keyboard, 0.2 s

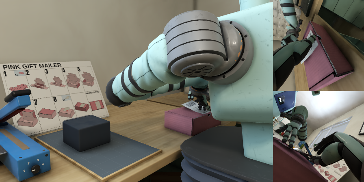R 255 217 1004, -61 47 -64, -39 -88 -28, 15, tips 12 25 105, 17 53 105, 3 52 105. L 224 246 867, -35 92 17, -59 -8 -80, 23, tips 46 -87 63, 23 -121 81, 3 -126 90. Base. Camera 1118, 0 17 98, 100 -1 0

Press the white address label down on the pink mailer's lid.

L> f4 middle 0 -4 -4
